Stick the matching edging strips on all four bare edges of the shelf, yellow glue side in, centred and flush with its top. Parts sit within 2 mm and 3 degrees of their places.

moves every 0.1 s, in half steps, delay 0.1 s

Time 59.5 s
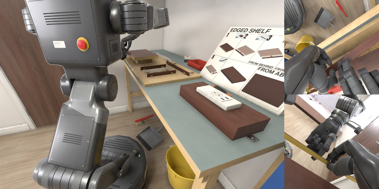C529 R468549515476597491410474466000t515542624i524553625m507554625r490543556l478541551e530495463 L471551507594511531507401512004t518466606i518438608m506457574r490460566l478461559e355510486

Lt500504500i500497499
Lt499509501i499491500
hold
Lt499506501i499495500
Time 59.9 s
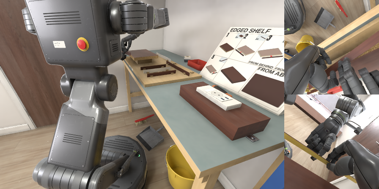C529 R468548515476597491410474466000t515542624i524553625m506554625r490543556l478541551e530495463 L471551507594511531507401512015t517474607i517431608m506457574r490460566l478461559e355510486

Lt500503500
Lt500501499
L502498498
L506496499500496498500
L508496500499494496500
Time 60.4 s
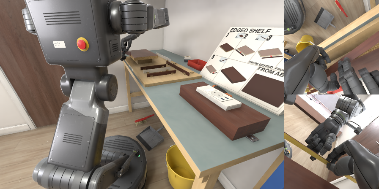C529 R468548515476597491410474466000t515542624i524553625m506554625r490543556l478541551e530495463 L472551507594510532507401512018t517476606i517430608m506457574r490460566l478461559e355510486

hold
hold
hold
Lt500496500i500504500
Lt500491500i501509500
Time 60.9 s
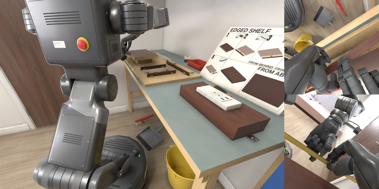C529 R468548515476597491410474466000t515542624i524553625m506554625r490543556l478541551e530495463 L472551508594509534505401512018t517476606i517430608m506457574r490460566l478461559e356511486

Lt500498500i500502500
Lt500503500i500501500
Li500504500
Lt500500499i500504499
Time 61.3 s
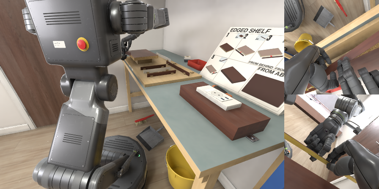C529 R468548515476597491410474466000t515542624i524553625m506554625r490543556l478541551e530495463 L472551508594509533505401512013t517474606i517435608m506457574r490460566l478461559e356511486

Lt500501500i500501500
Lt500496500i500502500
Lt500496500
hold
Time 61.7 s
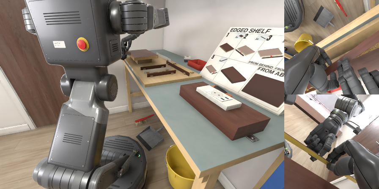C529 R468548515476597491410474466000t515542624i524553625m506554625r490543556l478541551e530495463 L472551508594509533505401512009t517472606i518438608m506457574r490460566l478461559e355511486

Lt500499500
Lt501498499i501504498m500500499r500500499l501500499
Lt501497499i501505498m500500497r500500497l501500498
Lt501496499i501505498l500500497
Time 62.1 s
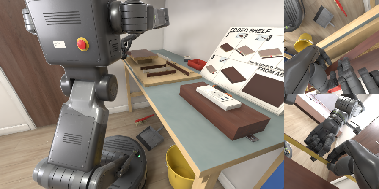C529 R468548515476597491410474466000t515541624i524553625m506554625r490543556l478541551e530495463 L472551508594509533505401512008t517471607i518439608m506457573r490460565l479461558e355511486

Lt500496498m500500497r500500497
Lm500500497l500500498
Lr499499498
Rt503515495i498492497
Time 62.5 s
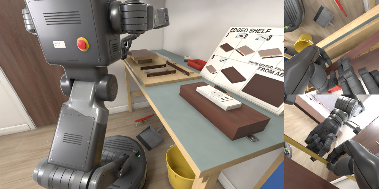C529 R468549515476597491410474466000t515541624i524553625m506554625r490543556l478541551e530495463 L472551508594509534505401512007t517470607i518439608m506457569r490459561l479460556e355511486

Rt501507498i499496499m500497498
Rt500499500i500501500m500501500
hold
Rt500499500i500502500m500502500
Rt500498500i500502500m500502500
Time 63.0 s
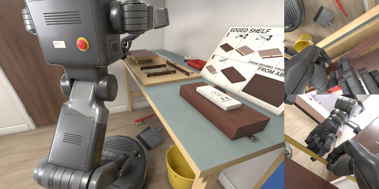C529 R468548515476597491410474466001t514539625i524554625m506555625r490543556l478541551e530495463 L472551508594509534505401512007t517470607i518438608m506457569r490459561l479460555e355511486

Rt500496500i500504500m500504500
Rt501489499i500509500m500509500r500499502l500500503
Rt501482499i500514500m500514500r500498506l500499503
Rt501481498i500513500m500512500r500499504l501498506
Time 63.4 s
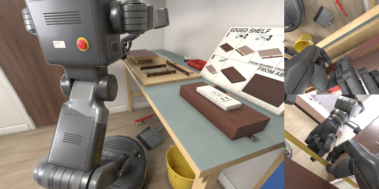C529 R468548515476597491410474466020t515529624i524563625m507565625r490542559l478541553e530495463 L472551508594509534505401512007t518470607i518438608m506457569r490459561l479460555e356511486

Rt500484498l500499504
Rt500496500r500500502l500500503 Lt500496497i501506497m500499498r500499498l500499499
Rt500503501l500500502
Rt500506502r500500502 Lt500495497i501507497m500499498r500499498l500499498
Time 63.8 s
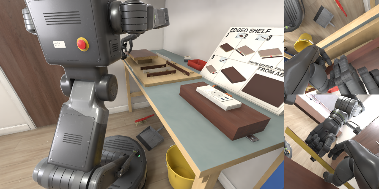C529 R468548515476597491410474466040t515517623i524571625m507572625r490541562l478540557e530495463 L472551508594509533505401512007t518470607i518438608m506456567r490459560l478460555e356511486

Rr500500502 Lt500494497i501508496m500500498r500499498l500499498
Rr500500502l501500501
Rr500500502 Li502509496m500500497r500499498l501499498
hold
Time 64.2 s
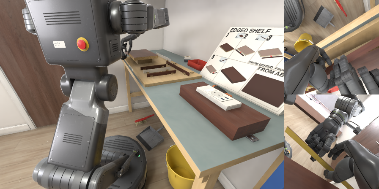C529 R468548515476597491410474466035t515522625i524571625m507572625r490541565l479540559e530495463 L472551508594509533505401512007t518470607i518438608m506456565r490458558l478458552e356511486

R502494498t500496500i500504500m500504501r500499501 L502500498502500502500
R504484499r500499501l500499501 L504504497505498505500i501508496m500499499r500500499l500500499
R510476500501500496500m500503500 L507508496508496509500
R522476499500502492500 L507510496508496511500
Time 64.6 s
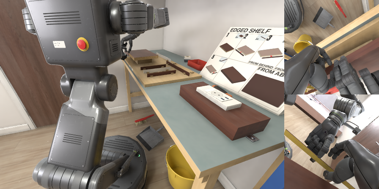C529 R469546515476597492410475465042t515518625i524575625m507576626r490540566l479539560e531494463 L473552508593511535508401510008t518470607i518438608m506455563r490457556l478458551e357512487

R533480499502502487500 L508510498508496511500
R544486503501504485500 L510510498506496511500
R548490506503504483500 L510510500506496509500t500495497
R552492506502504481500 L510510500506496507500
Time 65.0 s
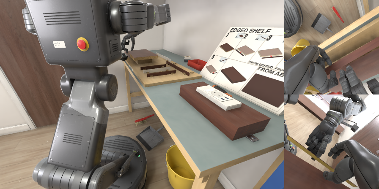C529 R477544516485599493407484467043t515518625i524575625m507576625r490540566l479539560e533490462 L475555508591516538515401505008t518470607i518439608m506455563r490457556l478458551e362512488

R550492504502502481500 L511510502506496507500
R550492506502502481500 L513510502506496507500
R546492505503502483500 L513508502
R529496502502502487500 L508504498
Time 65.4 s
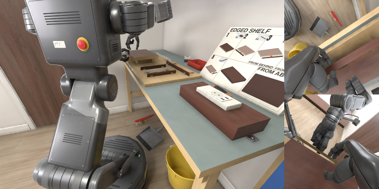C529 R487543518497600495405496469043t515518625i524575625m507576625r490540566l479539560e534486461 L477557508590518540519402503008t518470607i518439608m506455563r490457556l478458551e366513490

hold
R500498498
hold
hold
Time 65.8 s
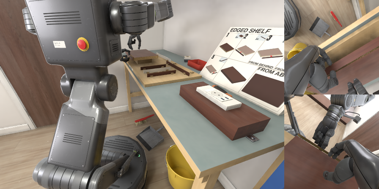C529 R489542518500600495405498469043t515518625i524575625m507576625r490540566l479539560e534486461 L477557508590518540519402503008t518470607i518439608m506455563r490457556l478458551e366514490

hold
R482502491507500486500 L502500500
R462504485515500472500 L504500501
R447506482521498463500 L506500501
R449508482521498463500 L506500501
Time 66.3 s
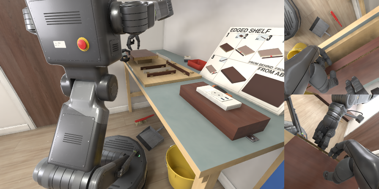C529 R486543517508600499405508469043t515518625i524575625m507576625r490540566l479539560e534483461 L478557509590518540519402503008t518470607i518439608m506455563r490457556l478458551e367514490

R458514486516498470500
R474520491512500479500
R489526496506500489500
R500530498
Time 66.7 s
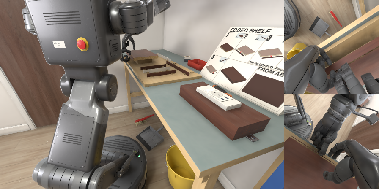C529 R478547515530595511410532471043t515518625i524575625m507576625r490540566l479539560e528475462 L478558509590518540519402503008t518470607i518439608m506455563r490457556l478458551e368514490

R506526499
R508516498
R506506499
hold
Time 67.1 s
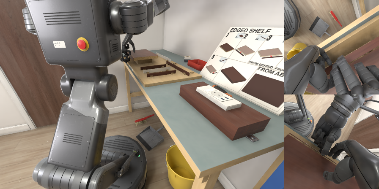C529 R479551515530595511410532471043t515518625i524575625m507576625r490540566l479539560e528477462 L479558509590518540519402503008t518470607i518439608m506455563r490457556l478458551e368514490

hold
hold
L500496500
hold
hold
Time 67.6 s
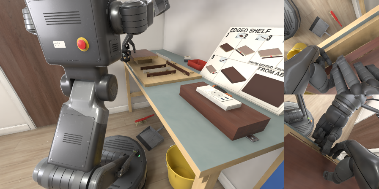C529 R479551515530595511410532471043t515518625i524575625m507576625r490540566l479539560e528478462 L479558509590518540519402503008t518470607i518439608m506455563r490457556l478458551e368514490

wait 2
L502498498t499495496i501507497
R502498500 L504498497
L506498499
R504498499
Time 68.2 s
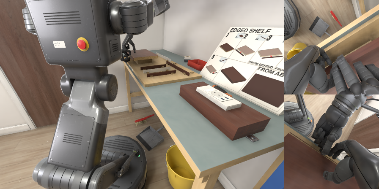C529 R480551516530595511410532471043t515518625i524575625m507576625r490540566l479539560e528478462 L479558509590518540519402503008t517469607i518438609m506455562r490457556l478458551e368514490

L502498500
L502498500
hold
hold
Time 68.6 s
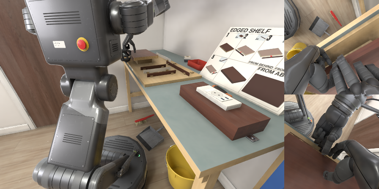C529 R480551516530595511410532471043t515518625i524575625m507576625r490540566l479539560e528478462 L479557509590518540519402503008t517469606i518438609m506455562r490457556l478458551e369514490

hold
hold
L500500498
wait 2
Lt499496498i502509496
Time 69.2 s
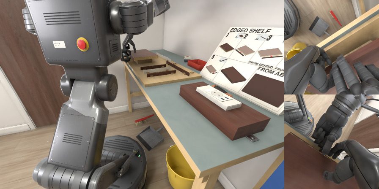C529 R480551516530595511410532471043t515518625i524575625m507576625r490540566l479539560e528478462 L479558510590518540519402503008t517469606i518438609m506455562r490457556l478458551e369514490

hold
hold
L502498498498500500500
L502496498496500499500t500497498i501507496
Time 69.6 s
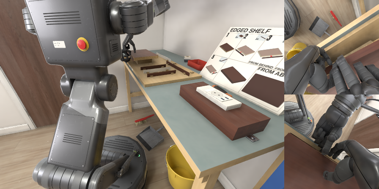C529 R480551516530595511410532471043t515518625i524575625m507576625r490540566l479539560e528478462 L479558510590518540519402503008t517469606i518438609m506455563r490457556l478458551e368514490

L502496498496500499500t500499499i501506497m500501502r500500501l500501501
Lm500501503r500500502l501501502
hold
L500496500m500500502
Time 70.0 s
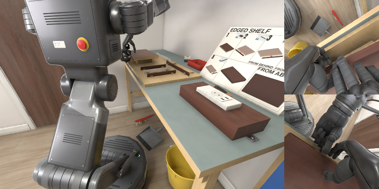C529 R480551516530595511410532471043t515518625i524575625m507576625r490540566l479539560e528478462 L479558509590519540518402505007t516469606i518438609m506456565r490458558l478459552e368513490

Lr500501501l500500501
hold
hold
hold
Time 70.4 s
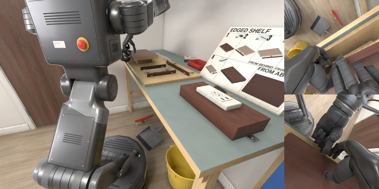C529 R480551516530595511410532471043t515518625i524575625m507576625r490540566l479539560e528478462 L479557510590519540518402505007t516469607i519439609m506456566r490459559l478459553e368513490

L501498496
L501500494
hold
hold
hold
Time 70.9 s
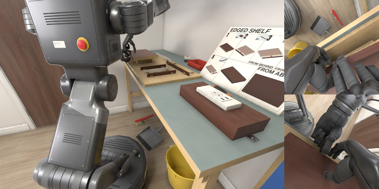C529 R480551516530595511410532471043t515518625i524575625m507576625r490540566l479539560e528478462 L479558509590519540518402505007t517470607i519439609m506456566r490459559l478459553e368514490

hold
hold
R495498497 L498498498498500500500
R493498495 L495498497496500499500
R493498495 L496496499493500497500
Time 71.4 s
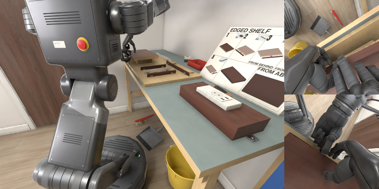C529 R480551516530595511410532471043t515518625i524575625m507576625r490540566l479539560e528478462 L479558509590519540518402506007t517470607i519439609m506456566r490459559l478459553e368513490

L498496498491500496500
L500496500
R500498498
hold
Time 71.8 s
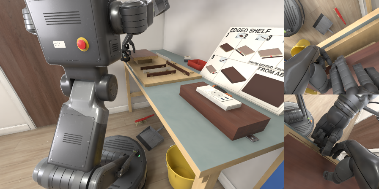C529 R479551515530595511410532471043t515518625i524575625m507576625r490540566l479539560e528477462 L479558509590519539516402510007t517470607i519439609m506456566r490459559l478459553e367513490

Lt501497498i500505497
hold
hold
hold
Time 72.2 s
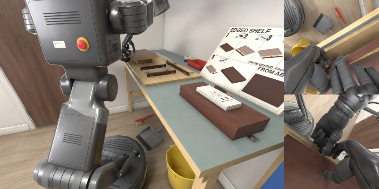C529 R479552515530595511410532471043t515518625i524575625m507576625r490540566l479539560e528478462 L479558509590519539516402510007t518469607i518439608m506456566r490459559l478459553e367513490

L502500500
L504500499
hold
hold
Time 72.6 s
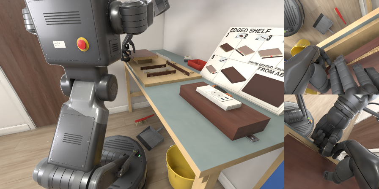C529 R479552515530595511410532471043t515518625i524575625m507576625r490540566l479539560e528478462 L479558509590519539516402510007t518469607i518439608m506456566r490459559l478459553e367513490

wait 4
L500498498502500502500
L500498498504500501500
L500498498509500504500
L500498498513500503500
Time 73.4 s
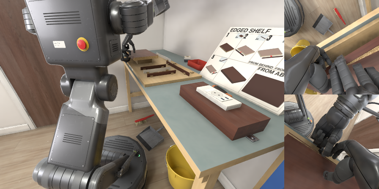C529 R479552515530595511410532471043t515518625i524575625m507576625r490540566l479539560e528478462 L479558509590519539517402509007t518469607i518439608m506456566r490459559l478459553e368513490

L500496498511500504500
hold
hold
hold
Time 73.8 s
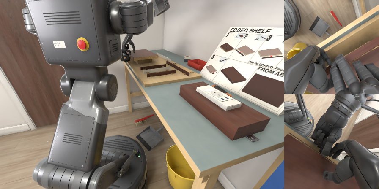C529 R479552515530595511410532471043t515518625i524575625m507576625r490540566l479539560e528478462 L479557509590519540519402503007t518469607i518439608m506456566r490459559l478459553e368513490

R504498499
R508498500
R508498500 L500498498502500500500t498498498
hold
hold
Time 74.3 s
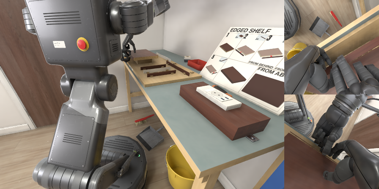C529 R480552516530595512410532471043t515518625i524575625m507576625r490540566l479539560e528478462 L479557509590518541519402503007t517469607i518439608m506456566r490459559l478459553e368514490

hold
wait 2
R502498498
R502498500
R504498499
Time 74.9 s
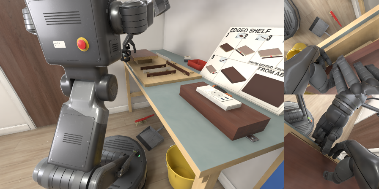C529 R480552516530595511410532471043t515518625i524575625m507576625r490540566l479539560e529478462 L479557509590518541519402503007t517469607i518439608m506456566r490459559l478459553e368514490

hold
R504496499
hold
hold
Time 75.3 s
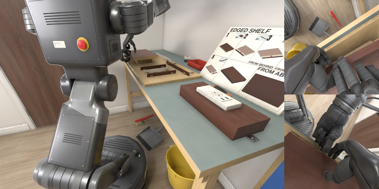C529 R481551516530595511410532471043t515518625i524576625m507576625r490540566l479539560e529478462 L479557509590518541519402503007t517469607i518439608m506456566r490459559l478459553e368514490

R502498498
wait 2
R502498500
hold
Ri499499500
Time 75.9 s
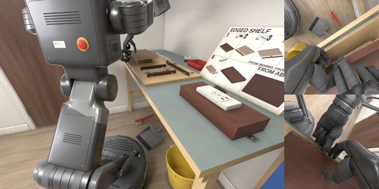C529 R481551516530595511410532471044t515518625i523577626m507576625r490540566l479539560e529478462 L479557510590518541519402503007t517469607i518439608m506456566r490459559l478459553e368514490

hold
R502498498
Rm499499500
hold
Ri500498499
hold
Rm500498500
Ri500498500
hold
Ri500497500
Rm501498500
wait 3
R502500498
hold
R502502498i500497501
hold
Rm499498499
hold
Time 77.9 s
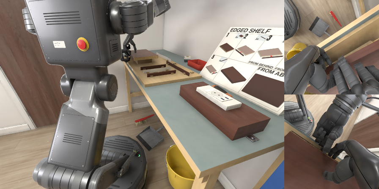C529 R481552516530595511410532471043t515518625i524575626m506575625r490540566l479539560e529478462 L479558510590518541519402503007t517469607i518439608m506456566r490459559l478459553e368514490

Ri500498499
hold
Rm500499500
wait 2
R498500498 Lt501498498i501505498m500500501
R493500497m500499500
R491500496 L497496496
R493500495i500499500 L497494496
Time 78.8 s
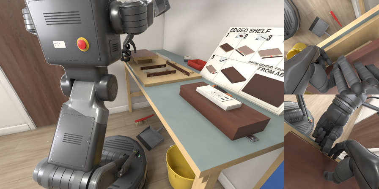C529 R480552516530595511410532471042t515518625i524574625m506575625r490540566l479539560e528478462 L479557509590518541519402503007t518469607i518439609m506456567r490459559l478459553e368514490

R495498495m500501500 L495494497
Ri500501500 L495496497
Ri500502500
hold
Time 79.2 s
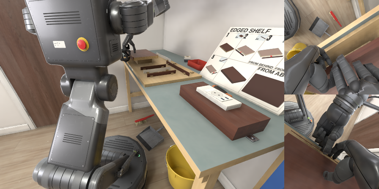C529 R480552516530595511410532471043t515518625i524575625m506576625r490540566l479539560e528478462 L478557509590518541519402503007t518469607i518439609m506456567r490459559l478459553e367513490

hold
L502498498
L504498497
L504498497500498500500
L504498497
hold
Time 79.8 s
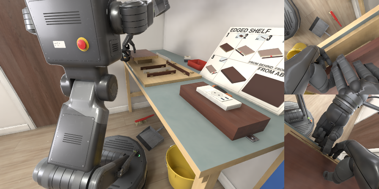C529 R480552516530595511410532471043t515518625i524576625m506576625r490540566l479539560e528478462 L478557509589518541519402503007t518469607i518439609m506456567r490459559l478459553e368513490

hold
hold
L502500500
hold
L504500501
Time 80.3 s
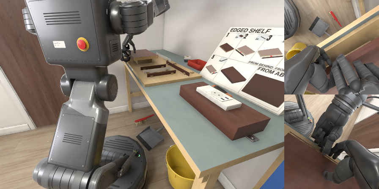C529 R480552516530595511410532471043t515518625i524576625m506576625r490540566l479539560e528478462 L479557509589518541519402503007t518469607i518439609m506456567r490459559l478459553e369514490

hold
L502498500
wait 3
Lt499498498
hold
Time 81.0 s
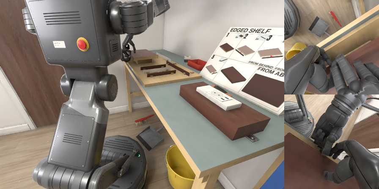C529 R480552516530595511410532471043t515518625i524576625m506576625r490540566l479539560e528478462 L479557510589518541519402503007t518469607i518439609m506456567r490459559l478459553e369514490

hold
R502494500
R504490499
R506490501
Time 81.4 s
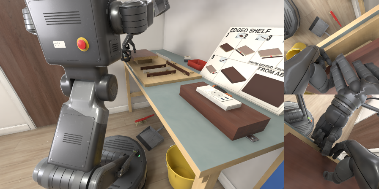C529 R480551516530595511410532471043t515518625i524576625m506576625r490540566l479539560e528478462 L479557510589518541519402503007t517469606i518439609m506456567r490459559l478459553e369514490

R506494499
hold
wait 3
R502498500
R504498499
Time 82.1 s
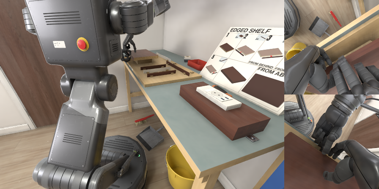C529 R481551516530595511410532471043t515518625i524576625m506576625r490540566l479539560e529478462 L479557510589518541519402503007t517469606i518439609m506456567r490459559l478459553e369514490

hold
R504498499
hold
R504498499
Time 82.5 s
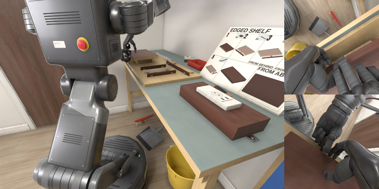C529 R481551516530595511410532471043t515518625i524576625m506576625r490540566l479539560e529478462 L479557510589518541519402503007t517469606i518439609m506456567r490459559l478459553e369514490

hold
R504498499
hold
Ri500499500
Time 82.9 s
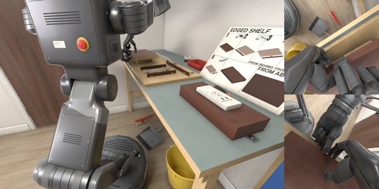C529 R482551516530595511410532471044t515518625i524577625m506577625r490540566l479539560e529478462 L480557510589518541519402503007t517469606i518439609m506456567r490459559l478459553e369514490

Ri499498500 Lt500497499i501506497m500500499
Lt500496498i501506496m500500498r500499499l500500499
Rm501498500
R497498496i500497500 Lm500500497r500499498l500499498
R495498495 Lt501498498i501505497
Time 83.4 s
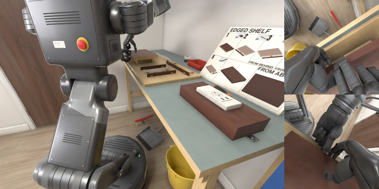C529 R482551516530595511410532471044t515518625i523577625m506577625r490540566l479539560e529478462 L479557510589518541519402503007t517469607i518439609m506456565r490458558l478459553e369514490

R493496495m500498500 Lm500500499l501500500
R493496495 Lt500498498m500500502r500500501
Rm499500500 L497498496
Ri500501500 L495498497m500500502r500501501l500501501
